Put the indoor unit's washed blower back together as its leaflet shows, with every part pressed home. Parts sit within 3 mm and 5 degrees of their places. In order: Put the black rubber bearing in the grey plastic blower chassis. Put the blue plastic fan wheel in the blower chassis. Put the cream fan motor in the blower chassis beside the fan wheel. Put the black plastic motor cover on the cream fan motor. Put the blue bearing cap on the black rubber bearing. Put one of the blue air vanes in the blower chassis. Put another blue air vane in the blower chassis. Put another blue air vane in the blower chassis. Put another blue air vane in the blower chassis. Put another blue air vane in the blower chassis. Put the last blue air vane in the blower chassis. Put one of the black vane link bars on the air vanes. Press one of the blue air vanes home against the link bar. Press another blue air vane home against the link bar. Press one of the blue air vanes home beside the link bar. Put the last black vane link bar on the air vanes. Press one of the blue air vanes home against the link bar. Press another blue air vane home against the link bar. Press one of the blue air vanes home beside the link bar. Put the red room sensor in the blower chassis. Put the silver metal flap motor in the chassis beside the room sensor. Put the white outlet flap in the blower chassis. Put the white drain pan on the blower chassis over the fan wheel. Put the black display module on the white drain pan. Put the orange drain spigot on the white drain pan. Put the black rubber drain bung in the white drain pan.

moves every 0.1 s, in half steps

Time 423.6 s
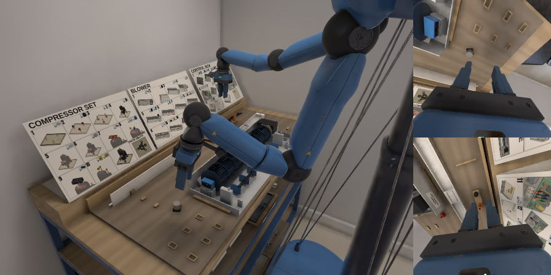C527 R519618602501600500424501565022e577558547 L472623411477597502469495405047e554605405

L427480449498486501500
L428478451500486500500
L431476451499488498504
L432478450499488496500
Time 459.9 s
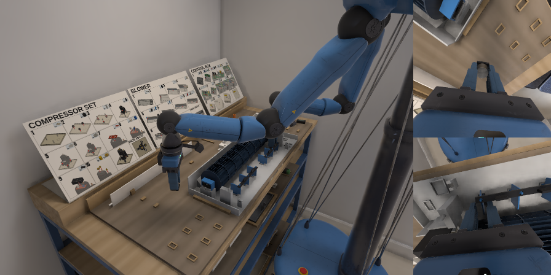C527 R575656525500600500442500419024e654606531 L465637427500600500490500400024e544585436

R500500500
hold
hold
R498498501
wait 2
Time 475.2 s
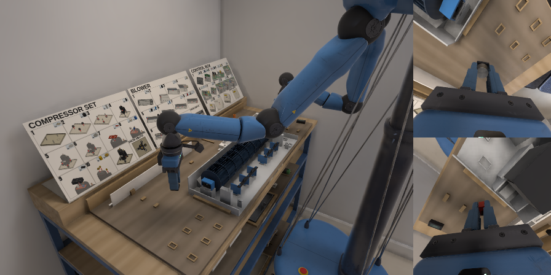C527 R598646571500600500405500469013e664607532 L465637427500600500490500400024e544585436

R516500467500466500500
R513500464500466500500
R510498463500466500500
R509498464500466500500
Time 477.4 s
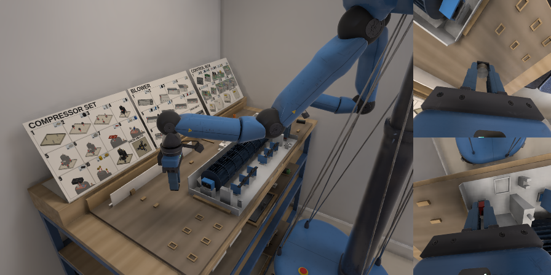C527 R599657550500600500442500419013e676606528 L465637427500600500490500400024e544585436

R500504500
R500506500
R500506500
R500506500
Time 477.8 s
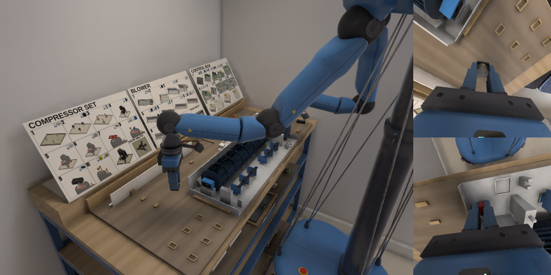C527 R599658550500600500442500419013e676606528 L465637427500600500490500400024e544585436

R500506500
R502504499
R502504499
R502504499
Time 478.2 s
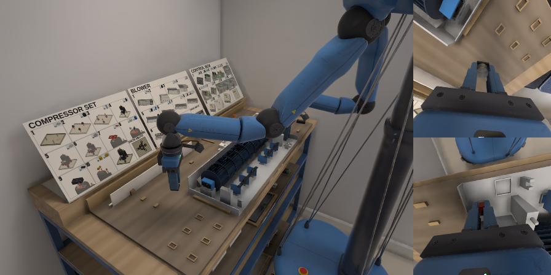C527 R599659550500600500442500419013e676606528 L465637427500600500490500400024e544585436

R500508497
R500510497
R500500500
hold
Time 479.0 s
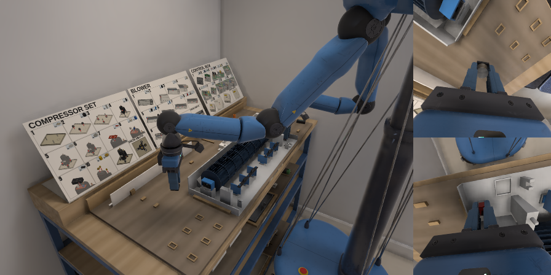C527 R599659550500600500442500419013e676606528 L465637427500600500490500400024e544585436

R500500497500500500514
R500500497498500501513
R500500497498500501500
hold
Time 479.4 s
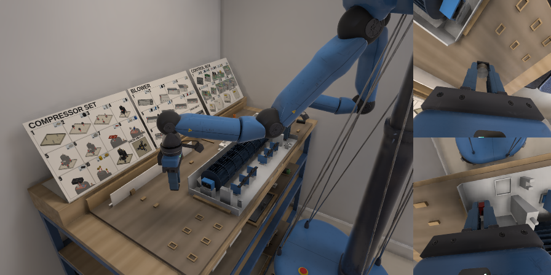C527 R599659550500600500442500419018e676606528 L465637427500600500490500400024e544585436

hold
hold
hold
hold
R500488500 L518496494500504500500
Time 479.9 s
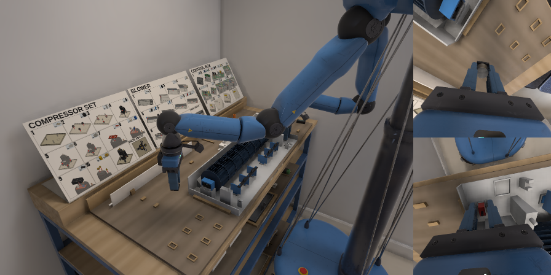C527 R599659549500600500442500419026e676606528 L465637427500600500490500400024e544585436

R500478497 L538492488500508500500
R500468497 L556490482500512500500
R504460499 L568488478500516500500
R504458502 L576488475500518500500
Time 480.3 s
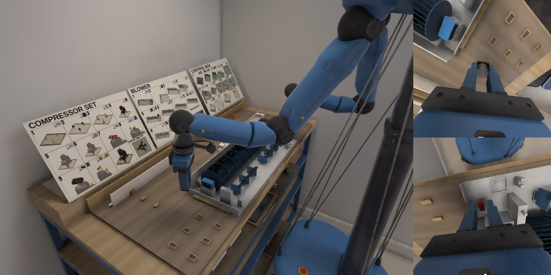C527 R599652549500600500442500419026e676606528 L477635423499600500481500402024e554592435

R505460507500502500504 L579488476500516500500
R510454525501510502500 L577492480498516501500
R516446543501520504509 L573496485497518507500
R516444560504526509500 L573498502497520510500
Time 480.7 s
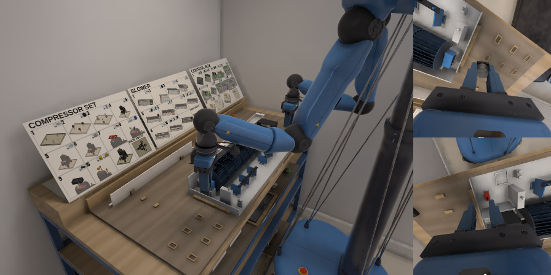C527 R601644553498600501437499422031e675606528 L491633419497600500470499405024e569600436

R513446570508530514504 L574500518497520510500
R512450572508530514500 L575500533496520508500
R511454573508530514504 L575500540496520505500
R504466571508532511500 L576502541498522504500
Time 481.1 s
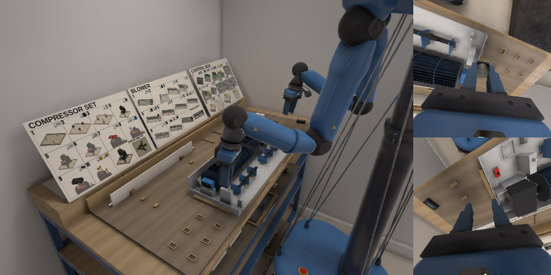C527 R604631570487599507420494440043e672606527 L510633425489599498454493411024e588606441

R496478567506532508504 L575504540498520501500
R488484565503532508500 L573504544500516500500
R483486566503532508504 L570504550502514499500
R482486567502532506500 L563504561503508498500
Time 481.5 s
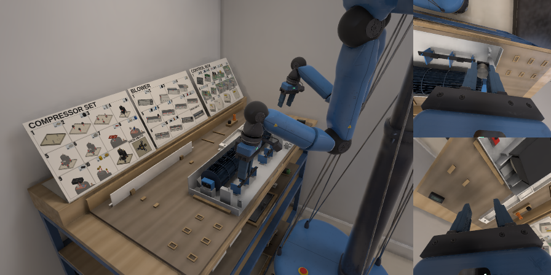C527 R602627585484598513408490461051e665607531 L527634435488599499443492418024e607607444

R483486566501532504503 L556504568
R482486564499532506500 L556504571504500495500
R484484563499532506504 L556502571
R484482563499532506500 L554502569504500495500
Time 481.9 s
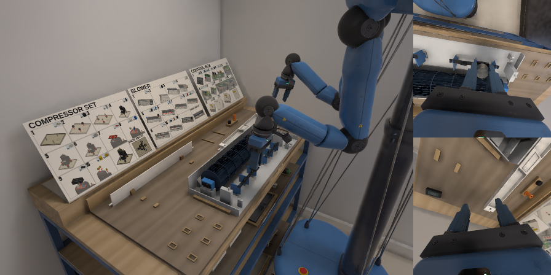C527 R598623599483597517402486485058e656606540 L539634450490600500442495419024e619605442

R483482566499532506504 L553502570504500495500
R482484564498532504500 L551502572505500497500
R484486563496532505504 L551502572505500497500
R483484562496532505500 L549500573504500495500
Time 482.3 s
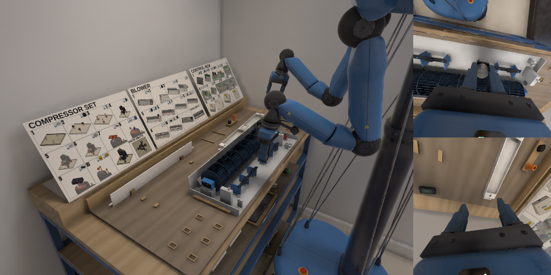C527 R594620614484597518402482510066e648603551 L551635466492600503441498419024e624604434

R483482562495532503503 L551500574504500495500
R484482563494532502500 L551500572
R486482564494532502504 L551502572503498498500
R485484562494530502500 L552502573505498497500
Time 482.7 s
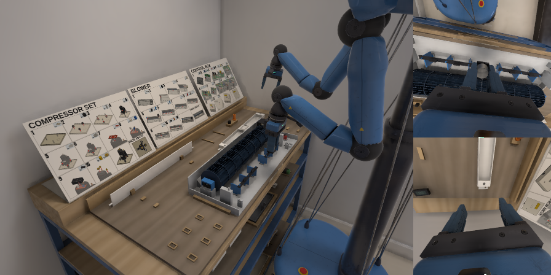C527 R591616628487598517408482535073e641598563 L562635482494600504442500419024e619604427

R486484559493530500500 L551500574505500497500
R488486548493526500500 L546498575505500497500
R490490537494518499500 L546498575
R494496519497510500500 L548502574503500498500
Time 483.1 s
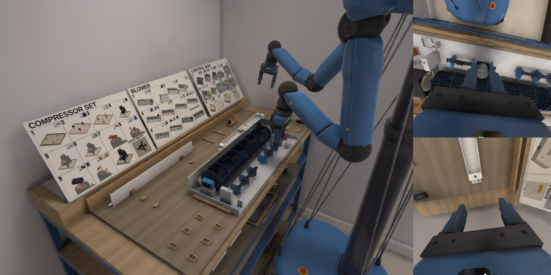C527 R588614639490599514416484553073e635591573 L573635498496600506442503419024e611605428

R499498506500504500505 L551504572505500497500
L554502569
L557502570503500498500
L557502573502500496500
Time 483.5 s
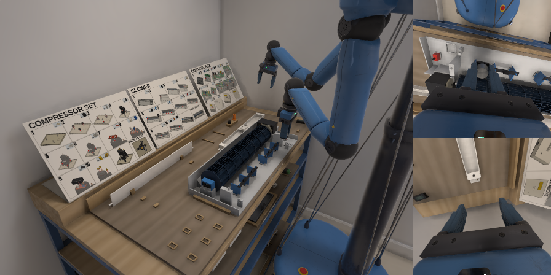C527 R588613639491599514417485554078e635591573 L585635513497600508441505419024e604606436

R500500500500500500497 L553502575
L548506574498500497500
L543516567493500497500
L531534554490500497500
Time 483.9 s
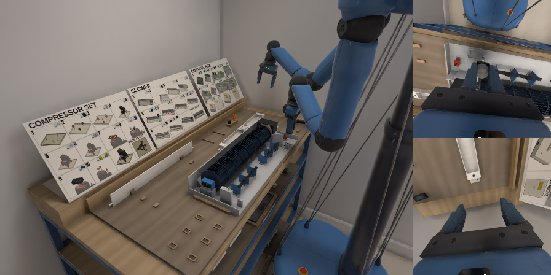C527 R587614639491599514417485554078e635591573 L596638528499600506441504419024e602606450

L520548538489500498500
L512552523
L509548516
L504538509
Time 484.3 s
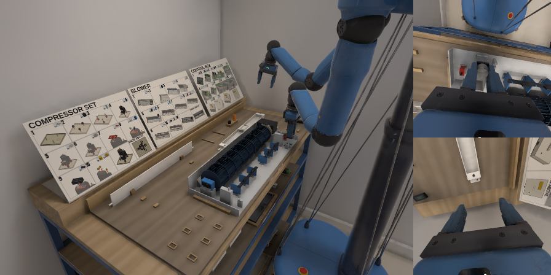C527 R588614639491599514417485554075e635591573 L599649534500600500441500419024e602606456

L501528504
L497524502
L497524502
L498520501
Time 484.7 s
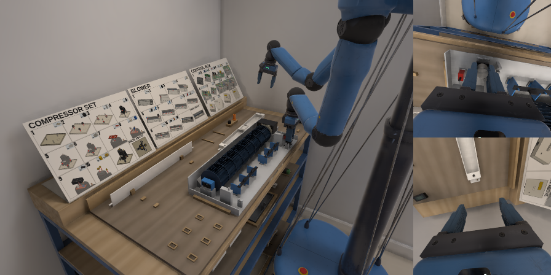C527 R588613639491599514417485554075e635591573 L599654535500600501441500419024e602606456

L499514498
hold
hold
hold
L502502499
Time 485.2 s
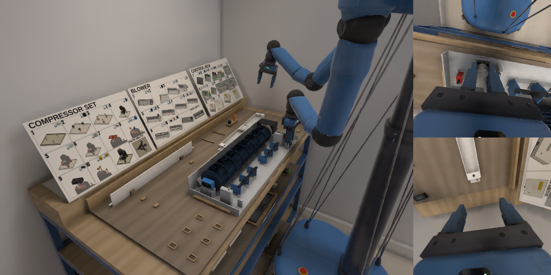C527 R588613639491599514417485554075e635591573 L599657535500600501441500419024e602606455

hold
L500504500
L500504500
L500504500
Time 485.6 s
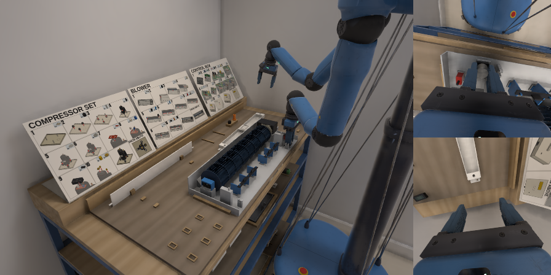C527 R588614639491599514417485554075e635591573 L599658535500600501441500419024e602606455

L500504500
L502504499
L502504499
L502506499
L504508499
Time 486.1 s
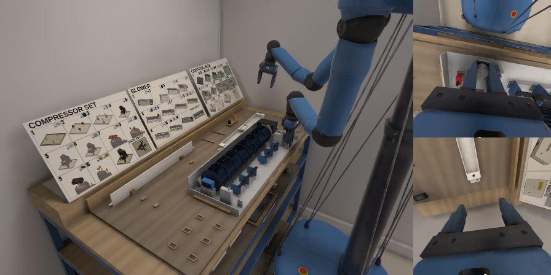C527 R587613639491599514417485554075e635591573 L599658535499600501442500419024e602606455

L504512499
L500500500500500500500
L502500499
L503500500
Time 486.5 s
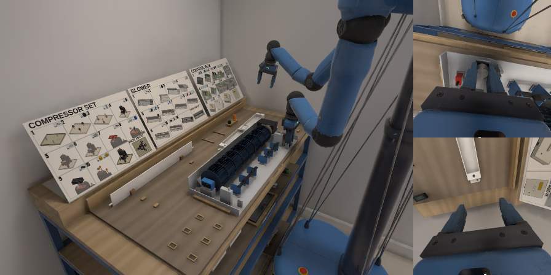C527 R587614639491599514417485554075e635591573 L599658535499600501442500419024e602606455

hold
hold
hold
L503500500499500498500
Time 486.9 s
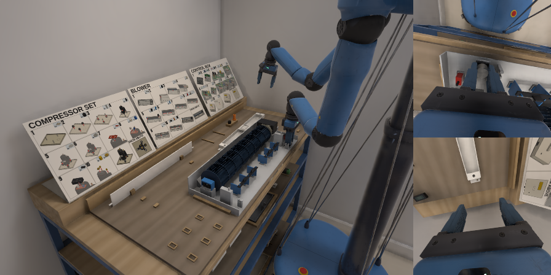C527 R587613639491599514417485554075e635591573 L599658535499600501442500419024e602606455

hold
L503498500499500498500
hold
hold
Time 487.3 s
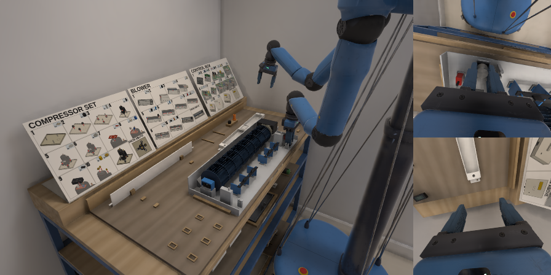C527 R587614639491599514417485554075e635591573 L599658535500600500442500419024e602606455

L500500500
L500504500
hold
L500506500
hold
L500508500
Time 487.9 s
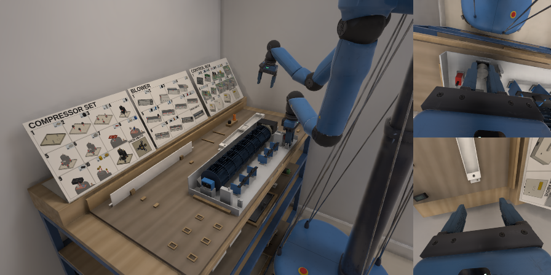C527 R587613639491599514417485554075e635591573 L599659535500600500442500419024e602606455

L502510499
L502506499
L502506499
L502508499
L502510499
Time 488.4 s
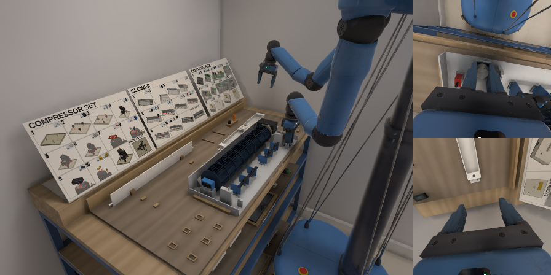C527 R588613639491599514417485554075e635591573 L599660535500600500442500419024e602606455

L502512499
L500500500
hold
hold
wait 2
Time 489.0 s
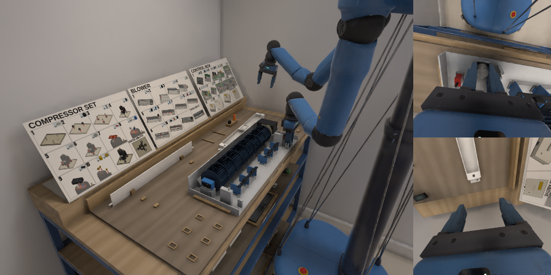C527 R588613639491599514417485554075e635591573 L599659535500600500442500419024e602606455

hold
L502500499500500500515
L502500499500500500508
hold
hold
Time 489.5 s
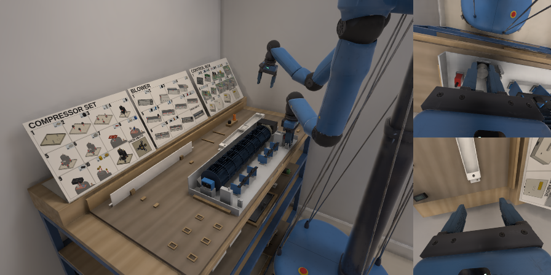C527 R587614639491599514417485554075e635591573 L599659535500600500442500419024e602606455

hold
hold
hold
hold
L502484499
